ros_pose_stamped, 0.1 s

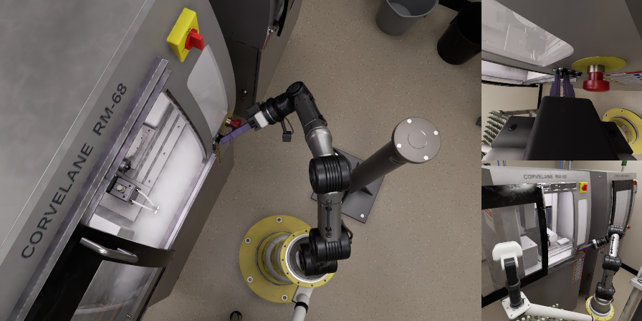R 365 -185 56, 57 67 -47, 0 -58 -82, 5. Camera 195 95 1236, 9 -20 -98, -90 -43 1
pose: {position: {x: 0.3650, y: -0.1849, z: 0.0561}, orientation: {x: -0.846, y: 0.139, z: -0.267, w: 0.439}}
gripper: {position: 0.0049}

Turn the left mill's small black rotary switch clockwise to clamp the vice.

pose: {position: {x: 0.3650, y: -0.1851, z: 0.0558}, orientation: {x: -0.846, y: 0.139, z: -0.268, w: 0.440}}
gripper: {position: 0.0003}
